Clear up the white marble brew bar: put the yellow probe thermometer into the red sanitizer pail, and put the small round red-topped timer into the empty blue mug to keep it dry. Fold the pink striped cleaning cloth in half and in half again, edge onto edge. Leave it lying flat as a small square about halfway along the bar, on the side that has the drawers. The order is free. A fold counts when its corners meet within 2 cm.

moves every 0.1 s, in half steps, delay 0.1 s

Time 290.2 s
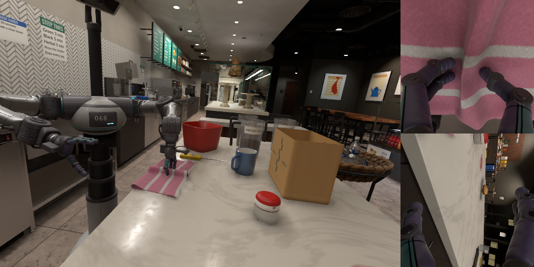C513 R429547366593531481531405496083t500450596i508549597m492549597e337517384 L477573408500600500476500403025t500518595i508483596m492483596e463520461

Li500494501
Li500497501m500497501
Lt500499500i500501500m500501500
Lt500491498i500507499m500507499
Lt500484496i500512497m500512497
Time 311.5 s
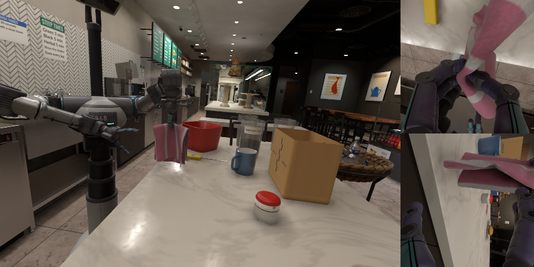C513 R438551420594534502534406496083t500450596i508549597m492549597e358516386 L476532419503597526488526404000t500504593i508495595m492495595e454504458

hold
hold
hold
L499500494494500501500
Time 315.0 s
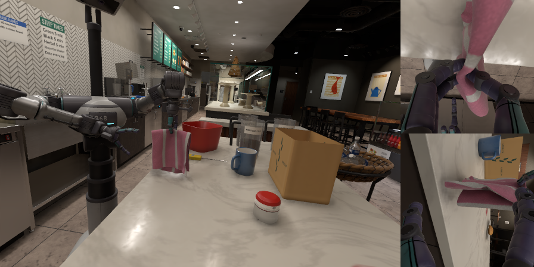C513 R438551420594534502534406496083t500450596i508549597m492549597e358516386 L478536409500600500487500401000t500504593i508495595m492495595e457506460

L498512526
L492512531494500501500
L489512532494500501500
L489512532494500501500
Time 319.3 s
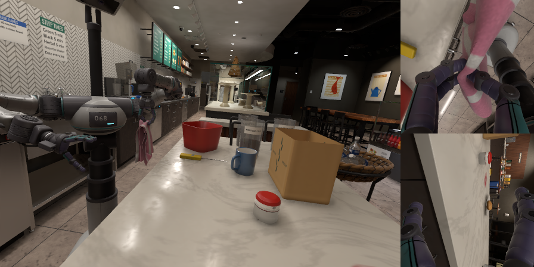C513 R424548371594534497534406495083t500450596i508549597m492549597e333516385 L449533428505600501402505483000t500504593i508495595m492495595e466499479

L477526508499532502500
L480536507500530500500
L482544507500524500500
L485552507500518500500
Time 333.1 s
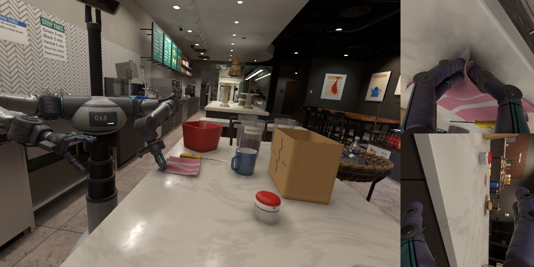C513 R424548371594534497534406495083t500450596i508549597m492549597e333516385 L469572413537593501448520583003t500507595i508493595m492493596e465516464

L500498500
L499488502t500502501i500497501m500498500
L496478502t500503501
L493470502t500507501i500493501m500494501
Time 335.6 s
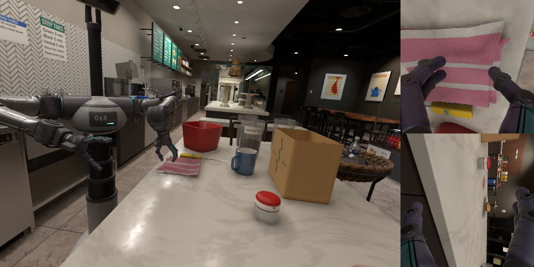C513 R432551384595531492530405496083t500450596i508549597m492549597e339520384 L475563414520598508405517525043t500528596i508474597m492474597e466514466

R531514550499506494500e532530494 L514502501494464508500t500501500i500498500m500498500
R531516550498504496500e538524496 L514502501492464507500t500505500i500495500m500495500
R531516550498504496500e546522499 L513500499492464507500t500502500i500498500m500498500
R531514550498506496500e549524501 L514500501492464507500t500504500i500496500m500496500
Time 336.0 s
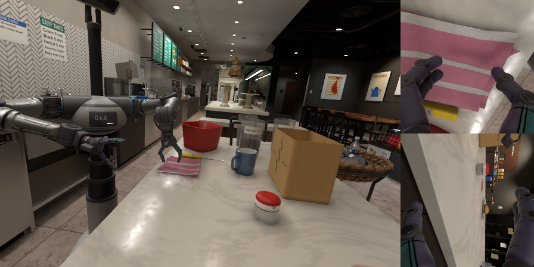C513 R438554393595528489527404496083t500450596i508549597m492549597e345524383 L477564414513599507401513501048t500530596i508471597m492471597e466515466

R531514550499506494500 L514502501492464507500t500501500i500498500m500498500
R531514550499504494500 L516502499492464507500t500505500i500495500m500495500
R531514550498504496500 L516502499492464507500t500501500i500499500m500499500
R531514550498506496500 L514502501492466507500t500504500i500496500m500496500
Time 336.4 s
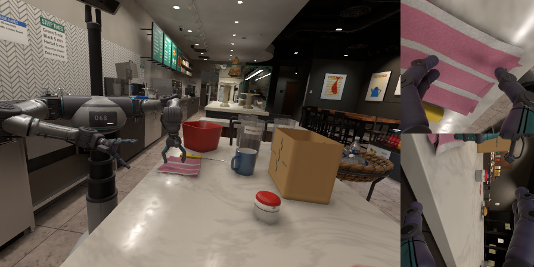C513 R445558405596524485523403496083t500450596i508549597m492549597e358530384 L481564414505600504405506471056t500534596i508467597m492467597e467517467

R529514548 L514502501492466507500t500501500i500499500m500499500
R525512540500504497500 L512502501495470506500t500505500i500495500m500495500
R519510531498504496500 L509500501496476505500t500507500i500493500m500493500
R509506519 L504500501t500510500i500490500m500490500
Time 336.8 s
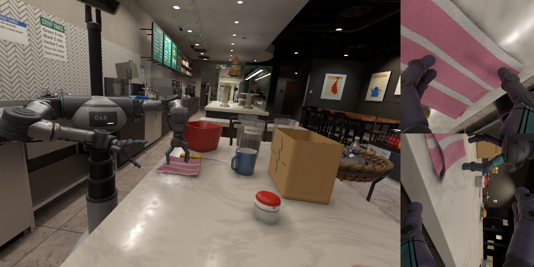C513 R450560414596521481521402496083t500450596i508549597m492549597e368534388 L483565414500600500413500450064t500538597i508463597m492463597e468518467

Lt500511500i500489500m500489500
L498500499500500500500t500509499i500491499m500491499
hold
L500498500i500498500m500498500
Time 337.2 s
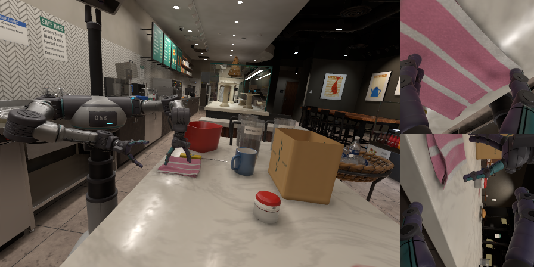C513 R450561414596521481520402496083t500450596i508549597m492549597e369535388 L484565414500600500414500449083t500549596i508452597m492452597e468518467

R503498500 L500500500t500501500
R513496499 L502512501
R524494500 L504524501
R536492502e526498512 L506528499
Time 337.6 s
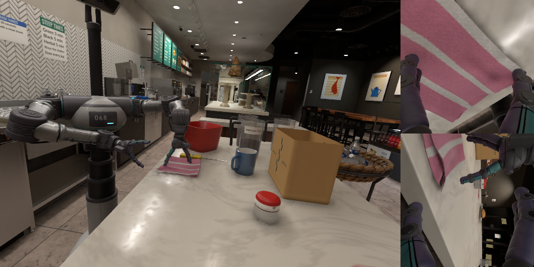C513 R453560414596521481521402496083t500450596i508549597m492549597e371534389 L484567414500600500414500449083t500550596i508451597m492451597e468519467

R543490502e531498515 L507528500
R543490502e528500516 L510522500
R540494500 L513516499
R534502498 L508510499
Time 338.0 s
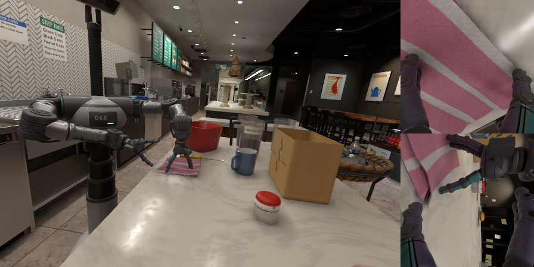C513 R461558415596521481521402496083t500450596i508549597m492549597e376534392 L486572414500600500414500449083t500550596i508451597m492451597e468521466

R528510493
R515512489
R504510488
R498506489
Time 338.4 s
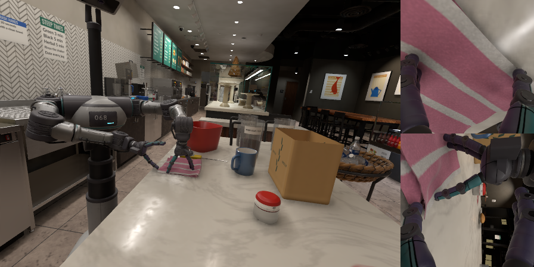C513 R466561413596521481521402496083t500450596i508549597m492549597e379536394 L487572414500600500414500449083t500551596i508450597m492450597e467522465

R499504492
R499504494
R499506494 Lt500499501
R501504496
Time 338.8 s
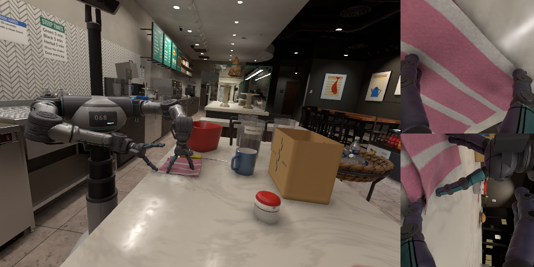C513 R466562411596521481520402496083t500450596i508549597m492549597e378536394 L487572414500600500414500449083t500551596i508450597m492450597e467522465

R502502494 Li500501500m500501500
R503500492
R504500491 Lt500498500
R505500489
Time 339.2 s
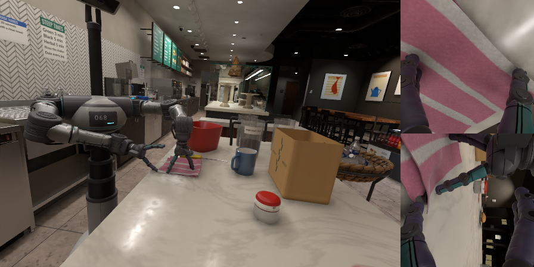C513 R466562410596521481521402496083t500451596i508549597m492549597e378536394 L487572414500600500414500449083t500550596i508451597m492451597e467522466

R505500489t500498499
R504500491
R502498494
R501500496t500497499
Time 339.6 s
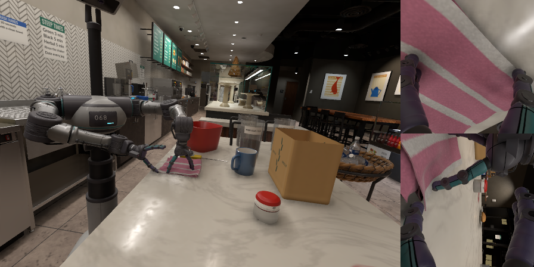C513 R467562408596521481521402496083t500451596i508549597m492549597e378536394 L487572414500600500414500449083t500550596i508450596m492450596e467522465

hold
R500500500
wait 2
R493496502
R488492503t500497499
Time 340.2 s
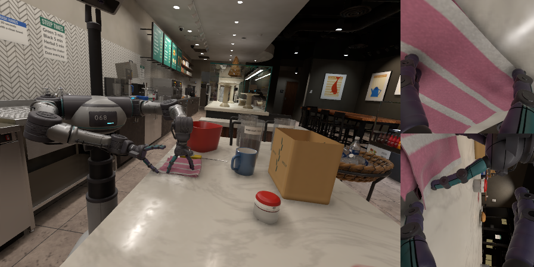C513 R467562408596521481521402496083t500450596i508549597m492549597e378536393 L487572414500600500414500449083t500550596i508450596m492450596e467522465

R485488507t500498499
R486488512t500501500
R493490522
R504492528
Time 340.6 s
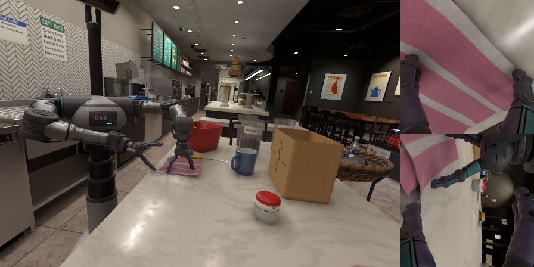C513 R464560410596521481521402496083t500449596i508549597m492549597e376534392 L487572414500600500414500449083t500550596i508450596m492450596e467522465

R514498525 Li500502501
R519504519
R518508513 Lt500499501m500502501
R516510509
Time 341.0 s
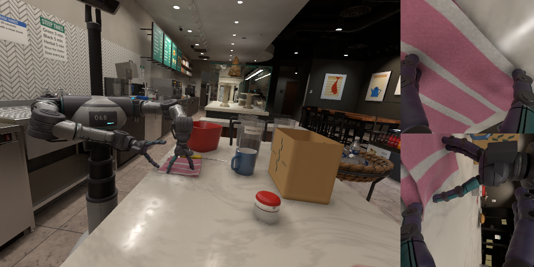C513 R467560414596521481520402496083t500450596i508549597m492549597e380534395 L487572414500600500414500449083t500550596i508451597m492450596e467522465

R511512505
R506510502e502518504
R504506495e497514500
R503502490e498502499
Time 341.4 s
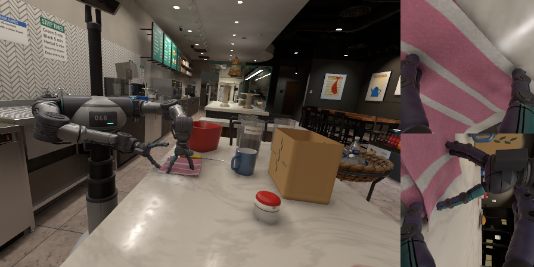C513 R469562415596521481521402496083t500451596i508549597m492549597e382536397 L487572414500600500414500449083t500550596i508451597m492451597e467522466

R502500487
R501500486
R502500484
R503500485t500497499
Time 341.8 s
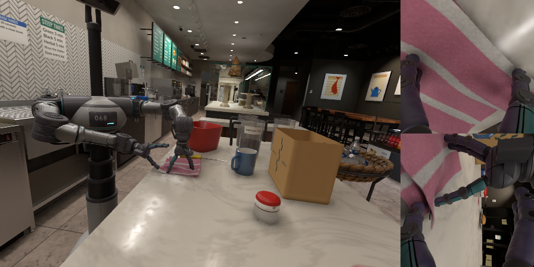C513 R470562412596521481521402496083t500452596i508549597m492549597e381536396 L487572414500600500414500449083t500550596i508451597m492451597e467522466

R502500487 Lm500501501
R501500488
Rt500496499
Li500501501m500501500
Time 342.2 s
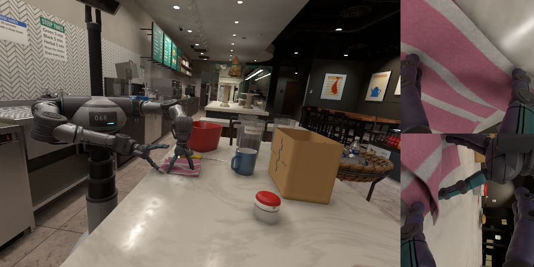C513 R470562410596521481520402496083t500452597i508549597m492549597e381536396 L487572414500600500414500449083t500550596i508451597m492451597e467522466

Lt500499500
Rt500495498
Rt500495497
R500496500 Li500501500
R497492500t500494497
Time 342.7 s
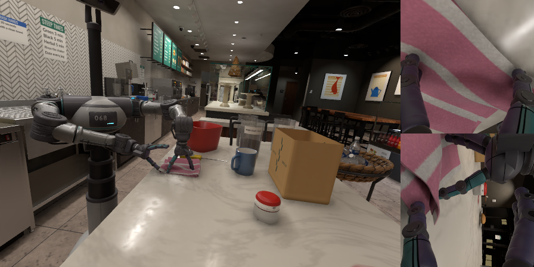C513 R470561410596521481521402496083t500451596i508549597m492549597e381536396 L487572414500600500414500449083t500550596i508451597m492451597e467522465

R489488502t500495497
R480486503
R472490504t500502501
R465492507t500503502 L500500500
